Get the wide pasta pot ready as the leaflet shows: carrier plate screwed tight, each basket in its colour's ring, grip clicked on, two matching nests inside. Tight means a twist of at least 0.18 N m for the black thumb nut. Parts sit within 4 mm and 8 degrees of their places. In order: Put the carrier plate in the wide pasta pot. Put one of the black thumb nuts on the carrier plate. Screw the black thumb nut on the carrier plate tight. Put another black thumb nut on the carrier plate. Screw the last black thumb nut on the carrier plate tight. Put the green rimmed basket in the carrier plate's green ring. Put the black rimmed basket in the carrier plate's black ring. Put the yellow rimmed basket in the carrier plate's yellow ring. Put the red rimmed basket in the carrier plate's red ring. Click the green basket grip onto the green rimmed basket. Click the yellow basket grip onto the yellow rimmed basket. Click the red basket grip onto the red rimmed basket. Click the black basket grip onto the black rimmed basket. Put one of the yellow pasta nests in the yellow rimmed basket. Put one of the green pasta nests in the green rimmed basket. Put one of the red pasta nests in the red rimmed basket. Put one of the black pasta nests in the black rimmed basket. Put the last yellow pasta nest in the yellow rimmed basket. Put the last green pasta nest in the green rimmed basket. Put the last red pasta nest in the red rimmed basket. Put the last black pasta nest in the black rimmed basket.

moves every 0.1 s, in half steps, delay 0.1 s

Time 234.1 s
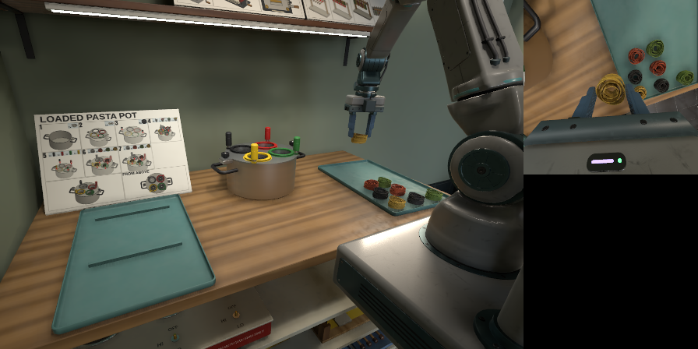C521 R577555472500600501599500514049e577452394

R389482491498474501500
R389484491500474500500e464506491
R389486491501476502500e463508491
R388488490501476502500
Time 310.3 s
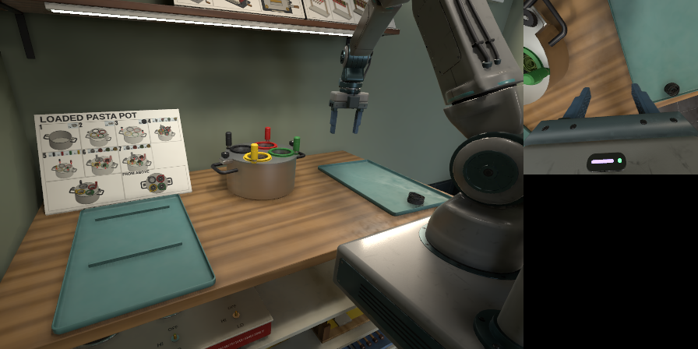C521 R576555474499600501600500508068e574454396

R603520461500518500500
R603524461500518500500
R602528462499518498500
R601534465499518498500
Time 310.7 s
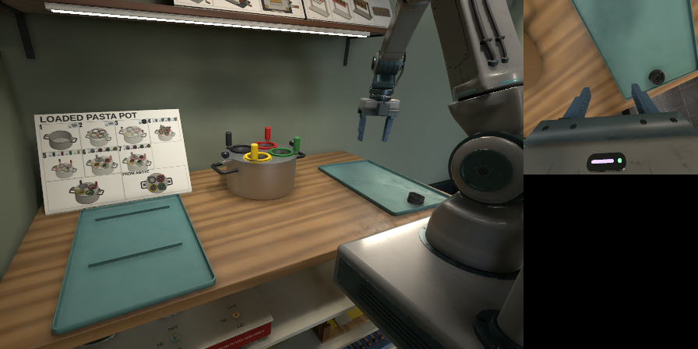C521 R597559466499600500600501495068e582451395

R600538463500518500500
R596546464500518500500
R592556469500516500500
R583568473499514498500
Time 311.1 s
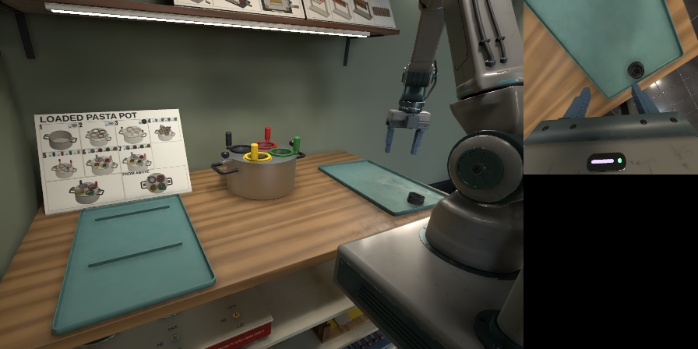C521 R618568459499600501598501482068e588453400

R570576475499510498500e526530554
R549576481500506500500e524534553
R530570488502504499500
R515552495
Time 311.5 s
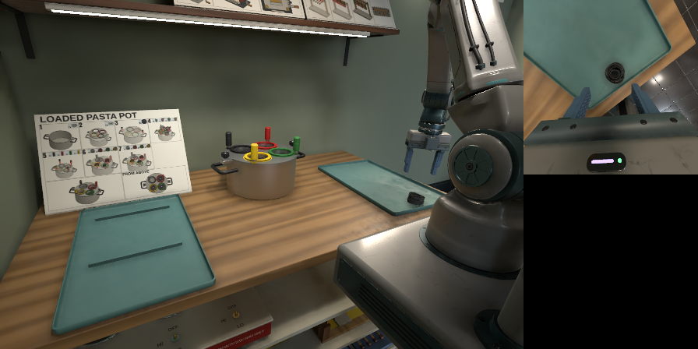C521 R631584454499600500597501476068e594459410

R505532497
R500514500
hold
hold
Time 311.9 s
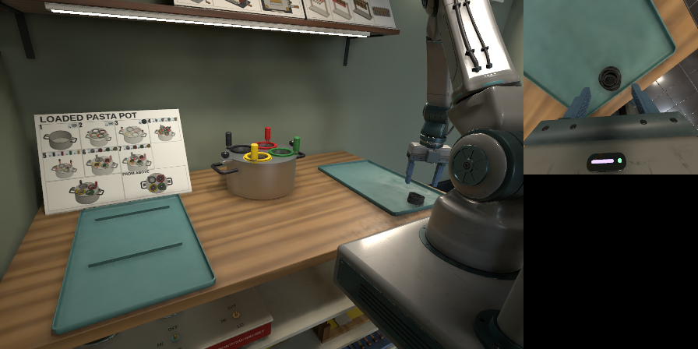C521 R632590454500600501597500475068e595461413

hold
R500512500
R499524503
R499536503
R500538500
